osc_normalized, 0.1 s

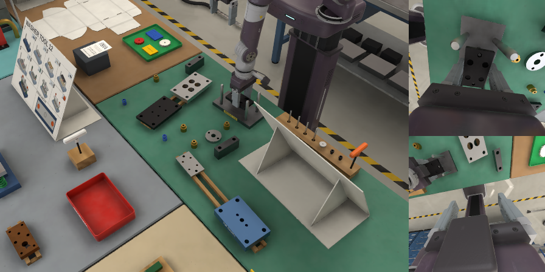R 333 -102 1152, 0 0 -100, 0 -100 0, 94. L 406 109 918, 0 0 -100, 99 11 0, 56. Base. Camera 1239 919 1974, -42 -53 -74, -78 62 0

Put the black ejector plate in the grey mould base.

[0.000, 0.000, 0.000, 0.000, 0.000, 0.000, -1.00, -0.003, 0.000, -0.027, 0.000, 0.000, 0.000, 0.03, 0.000, 0.000, 0.000]
